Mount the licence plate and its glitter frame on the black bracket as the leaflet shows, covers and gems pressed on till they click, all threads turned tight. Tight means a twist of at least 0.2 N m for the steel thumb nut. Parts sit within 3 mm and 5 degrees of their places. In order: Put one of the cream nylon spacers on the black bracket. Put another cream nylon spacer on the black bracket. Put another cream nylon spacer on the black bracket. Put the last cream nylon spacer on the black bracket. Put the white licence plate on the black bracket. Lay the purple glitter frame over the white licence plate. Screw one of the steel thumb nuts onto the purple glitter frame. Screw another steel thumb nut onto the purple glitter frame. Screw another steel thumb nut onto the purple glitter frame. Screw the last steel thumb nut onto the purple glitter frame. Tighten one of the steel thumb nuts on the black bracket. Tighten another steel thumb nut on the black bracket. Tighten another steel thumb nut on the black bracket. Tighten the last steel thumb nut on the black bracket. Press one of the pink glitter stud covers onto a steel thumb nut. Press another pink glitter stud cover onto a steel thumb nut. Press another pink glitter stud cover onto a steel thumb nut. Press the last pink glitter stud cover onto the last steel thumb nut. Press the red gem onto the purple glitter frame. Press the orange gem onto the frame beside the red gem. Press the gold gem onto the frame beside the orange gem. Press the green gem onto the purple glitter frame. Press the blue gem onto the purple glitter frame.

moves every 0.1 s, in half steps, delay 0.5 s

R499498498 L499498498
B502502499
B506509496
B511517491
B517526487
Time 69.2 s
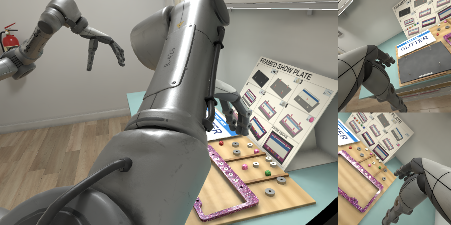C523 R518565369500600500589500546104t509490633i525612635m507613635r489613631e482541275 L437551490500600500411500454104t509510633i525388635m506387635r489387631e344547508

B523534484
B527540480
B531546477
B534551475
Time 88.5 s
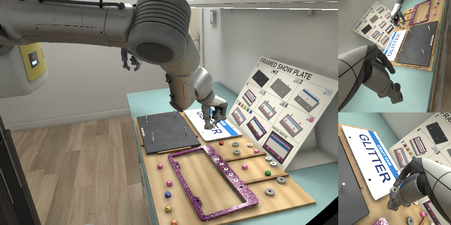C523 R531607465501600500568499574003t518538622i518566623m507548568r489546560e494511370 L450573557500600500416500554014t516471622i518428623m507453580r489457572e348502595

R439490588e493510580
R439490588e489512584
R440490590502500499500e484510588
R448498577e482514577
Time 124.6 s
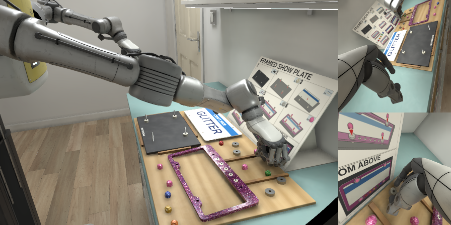C523 R570621422500600499554499416014t516530622i518572623m507547577r489544568e488541391 L450573557500600500416500554014t516471622i518428623m507453580r489457572e348501595

R497474497e507486496
R496478495500502500500
R497486497
hold
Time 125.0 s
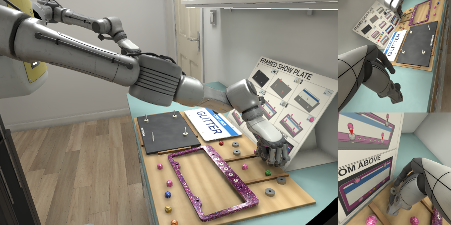C523 R570621422500600499554499416015t516529622i518573623m507547580r489544571e488541391 L450573557500600500416500554014t516471622i518428623m507453580r489457572e348501595

hold
hold
R497510497
R499520498
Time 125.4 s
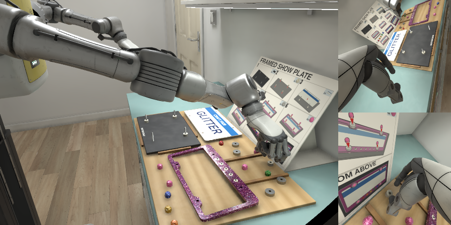C523 R570616421501600499554499416015t516529622i518573623m507547580r489544571e490538389 L450573557500600500416500554014t516471622i518428623m507453580r489457572e348501595

R499524498
R499522498
R497516497
R497508497
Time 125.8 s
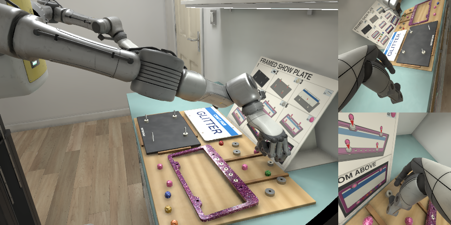C523 R570617422501600499553499415015t516529622i518573623m507547580r489544571e490537389 L450573557500600500416500554014t516471622i518428623m507453580r489457572e348501595

hold
R497502497
Rt500502500i500499501
Rt501505500i500496501
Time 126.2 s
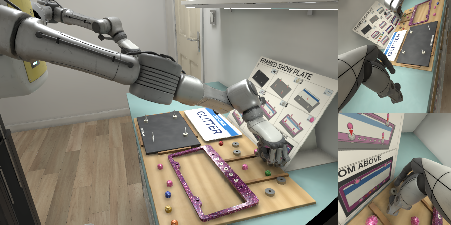C523 R570622422500600499553499415015t516529622i518573623m507547580r489544571e489540392 L450573557500600500416500554014t516471622i518428623m507453580r489457572e348501595

hold
Rt501505500i501495500
Rt501505500i501495500
Rt501505500i501495500
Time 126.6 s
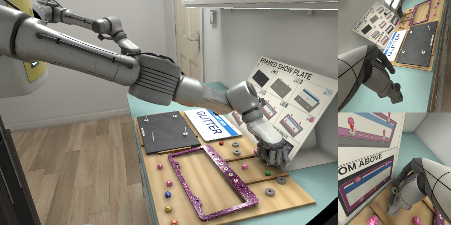C523 R570623422501600499553499415015t516529622i518572623m507547580r489544571e488541393 L450573557500600500416500554014t516471622i518428623m507453580r489457572e348501595

Rt501505500i501495500
Rt501505500i501494500
Rt500501499i500497498
Rt500504498i500494497m500500498r500500498
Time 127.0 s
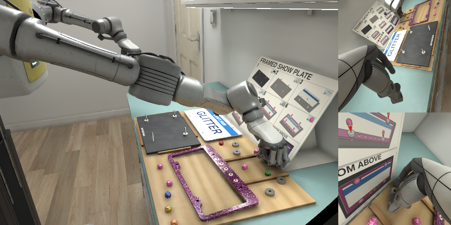C523 R571622421501600499553499415008t517534622i518570624m507547580r489544571e488541393 L450573557500600500416500554014t516471622i518428623m507453580r489457572e348501595

Rt500505497i501492496m500500496r500500497
Rt500506498i501493498r500500497
Rt500506498m500500497r500500497
Rt500505498m500500497r500500497
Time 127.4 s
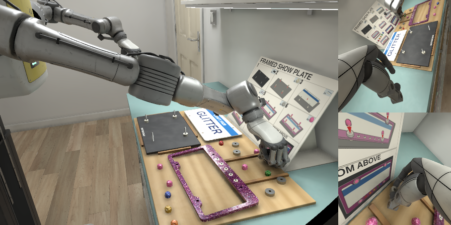C523 R571622421501600499553498415003t518539623i519569625m507547580r489544571e488541393 L450573557500600500416500554014t516471622i518428623m507453580r489457572e348501595

Rt500505499m500500497r500500497
R496500498t500505499m500500497r500500497
R496494498t500505499m500500497r500501497
R494484500500498500500
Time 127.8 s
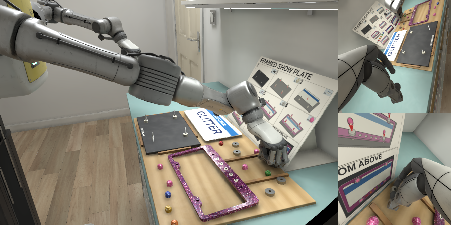C523 R571623421501600499553499415002t518539622i518567623m507547576r489544568e488541393 L450573557500600500416500554014t516471622i518428623m507453580r489457572e348501595

R490462501500496500500t500506498m500500497r500501498
R481444506501490502500
R454446517501480502500t500506498m500501498r500501498e511464437
R426458531500470500500e506470431 Le501508502
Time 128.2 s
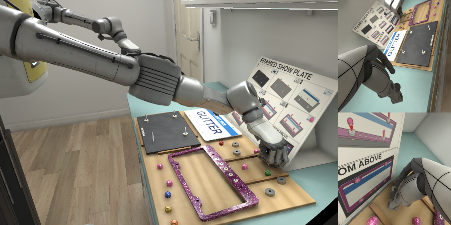C523 R571623421501600499553499415002t518539622i518567623m507547572r489544564e488541393 L450573557500600500416500554014t516471622i518428623m507453580r489457572e348501595

R411472538500466500500e498482438
R408484541501466502500e496492453
R407492542501466504500e495498467
R405494541500464503500e495500473
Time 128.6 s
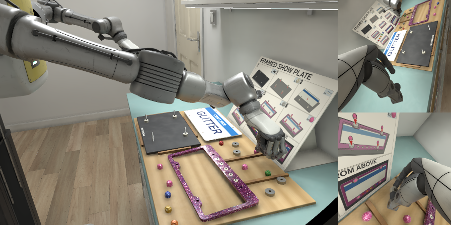C523 R568614423501600499558499419002t518539622i518567623m507547569r489545562e490538386 L450573557500600500416500554014t516471622i518428623m507453580r489457572e348501595

R405492541500464503500e496500480
R405492541500466503500e498500489
R407492539501466502500t500506498m500501499r499501500e499500496
R407492542501464502500t500506498
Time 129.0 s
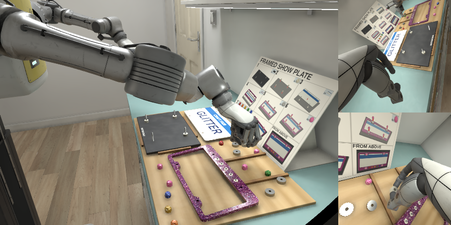C523 R549609431502600499577498436003t518539622i518567623m507548568r489546560e490533372 L450573557500600500416500554014t516471622i518428623m507453580r489457572e348502595

R407492542500464503500t500506498
R405492541500464503500t500506498
R407492542501466502500t500506498e503502516
R405492541501466502500t500506498
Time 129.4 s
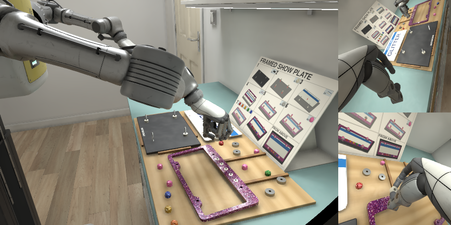C523 R529607440502600499591498458003t518539622i518567623m507548568r489546560e489533367 L450573557500600500416500554014t516471622i518428623m507453580r489457572e348502595

R407490542500466503500t500506498
R407492542500464503500t500506498e504506531
R408492541500464500500t500506498e503506537
R411494538500468500500t500506498e502512538
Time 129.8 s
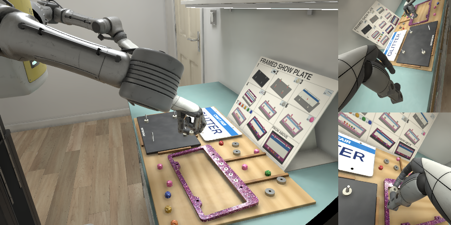C523 R509606450502600500599498483003t518539622i518567623m507549567r488547560e489534367 L450573557500600500416500554014t516471622i518428623m507453580r489457572e348502595

R430506529501480502500t500506498e496520535
R452516518t500506498e494522527
R477512507t499506498e495516515
Rt499506498
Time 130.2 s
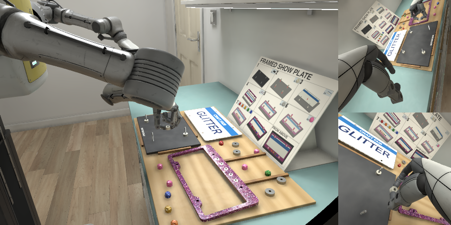C523 R489604459501600500600499509003t518539622i518567623m507549567r488547560e490535373 L450573557500600500416500554014t516471622i518428623m507453580r489457572e348502595

Rt499506498
Rt499506498
R499500498t499506498
R502508499t499506498
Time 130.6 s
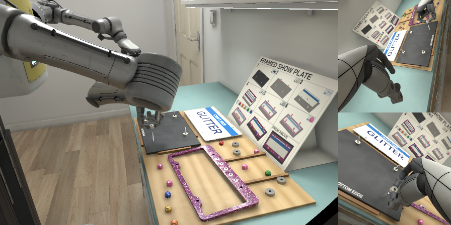C523 R475606465501600500598499522003t518539622i518567623m507549567r488547560e489539380 L450573557500600500416500554014t516471622i518428623m507453580r489457572e348502595

R503516497t499506498
R503516497t499506498
R500512497t499506498
R499508498t499506498
R499506498t499506498
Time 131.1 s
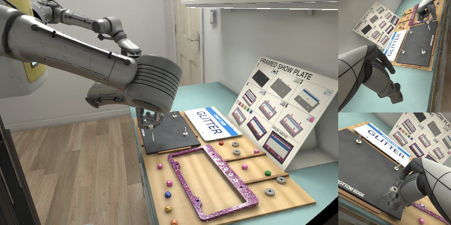C523 R475606465501600501598499521003t518539622i518567623m507549567r488547560e489540381 L450573557500600500416500554014t516471622i518428623m507453580r489457572e348502595

R499506498t499506498
R497506497t499506498
R497504497t499506498
Rt499506498
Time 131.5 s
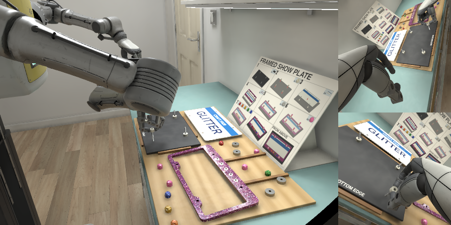C523 R476610465501600500598499521003t518539622i518567623m507549567r488547560e488542380 L450573557500600500416500554014t516471622i518428623m507453580r489457572e348502595

Rt499506498
Rt499506498
R499500498t499506498
R499506498t499506498
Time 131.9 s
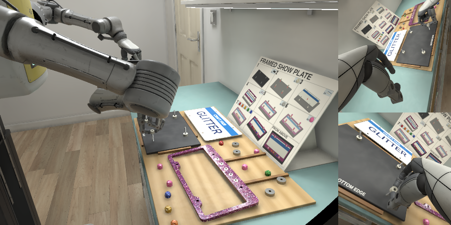C523 R476611465501600500598499521003t518539622i518567623m507549567r488547560e487543380 L450573557500600500416500554014t516471622i518428623m507453580r489457572e348502595

R497514497t499506498
R499522498t499506498e498506504
R499526498t499506498
R499522498t499506498
R499518496t499506498
R499512496t499506498
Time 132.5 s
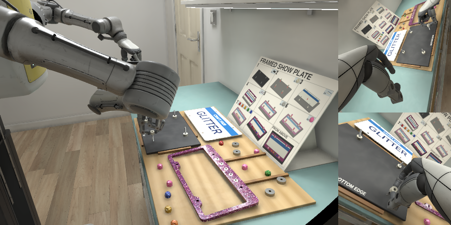C523 R476612465501600500598499521003t518539622i518567623m507549567r488547560e487544380 L450573557500600500416500554014t516471622i518428623m507453580r489457572e348502595

R499506498t499505498i501495498
R499502498t500502500i501498500
Rt500499500i500501500
R499500498
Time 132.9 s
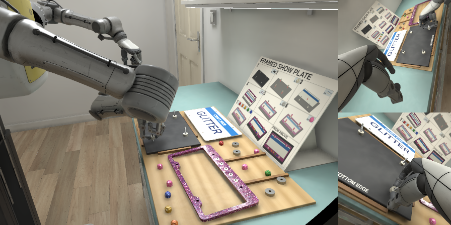C523 R476617465501600500598499521003t518539622i518567623m507549567r488547560e486546381 L450573557500600500416500554014t516471622i518428623m507453580r489457572e348502595

Rt500499500i499501500
Rt500499500i500501500
Rt500497500i500504500
Rt499492500i499507500m500499504r500499503
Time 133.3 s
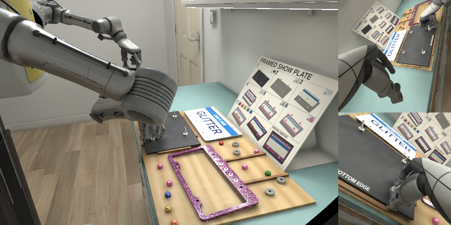C523 R476619465501600501598499521004t518538622i518567624m507549567r488547560e485547381 L450573557500600500416500554014t516471622i518428623m507453580r489457572e348502595

Rt499493500i499507500m500498507r501497506
Ri499506501m500498508r501497507
Rm500499508r500498507 L502500496
R500498497i500501501m499500506r500500505 L523510493498496501500
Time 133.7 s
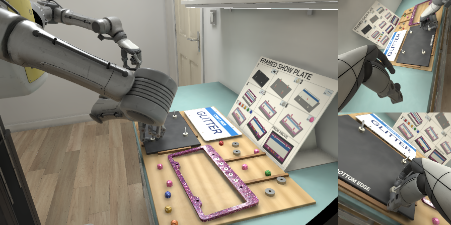C523 R476620465501600501598499521006t517537622i518568623m507549567r488547560e485547381 L450573557500600500416500554014t516471622i518428623m507453580r489457572e348502595

R500498497t500501500i500499500r500500503 L550520491496490501500
R500496497t500504499i500496499m500501500r500501500 L573530486493482501500
R499492498t501507499i501493498m500500496r500500497 L586536483491476502500
R500468497t500506499i501493498 L592538481489472502500
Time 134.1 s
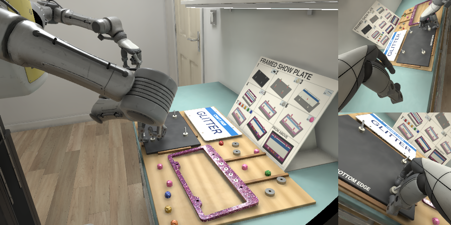C523 R476620465501600501598499521015t516530622i517575623m507547574r489544566e485547381 L450573557500600500416500554014t516471622i518428623m507453580r489457572e348502595

R506444498504500502500t499497501i500500501m500500502r500499502e515466490 L593540479489472502500
R531436496510500502500m500500502e519450473 L593540479490472501500
R561442494513500502500m500500502e517446456 L592540481489470499500
R583462491514500501500m500500502e509456447 L592540481489470499500
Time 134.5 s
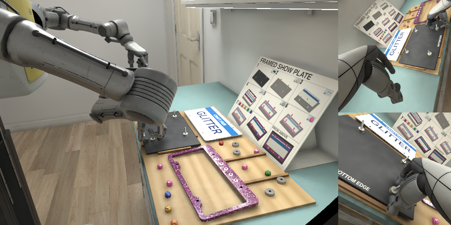C523 R476619465501600501598499521014t516530622i517575623m506547579r489544571e486547381 L460577556498600497412500547014t516471622i518428623m507453580r489457572e357514597

R596484491514500501500t500499500e502468448 L590540482490470498500
R601498491515500502500e499474453 L590540482490470498500
R601502491515502502500e497482460 L589542483489470496500
R603504490516502500500e495488467 L589542483489470496500
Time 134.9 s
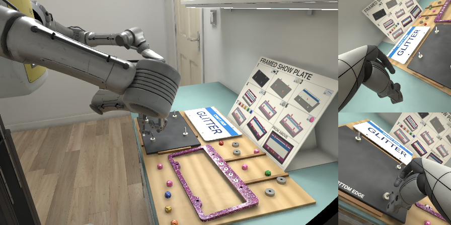C523 R479610465500600504598499521012t517531622i518572623m507547578r489543571e488541377 L480587552497599487404500528014t516471622i518428623m507453580r489457572e374537593

R601504491516500500500e495494476 L589542483490470495500
R600504490516500500500e495498483 L586546483490470495500
R600508490516502500500e496504490 L579552484490472495500
R600516490516502500500e496512498 L555556489493478495500
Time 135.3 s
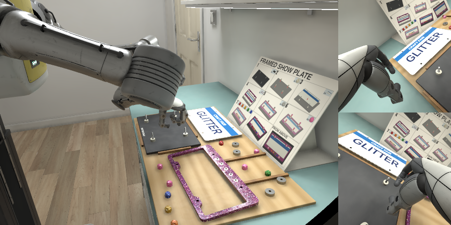C523 R499605464498599514598499521014t516529622i518572624m507546580r489543572e489532367 L501596548500598478400501507014t516471622i518428623m507453580r489457572e390553584

R591526492514502501500 L527554495496486495500
R560540493511502501500 L506534498
R529548496507500499500 L497512500
R506534498
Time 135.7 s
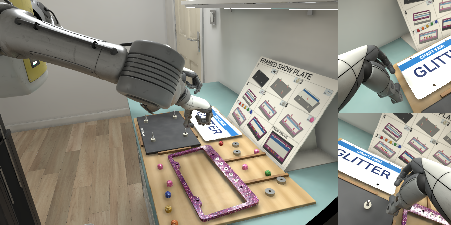C523 R521606463497597524598498521014t516529622i518572624m507547580r489543572e489530361 L521605544506595470401502486014t516471622i518428623m507453580r489457572e405564571

hold
hold
R499500498
hold
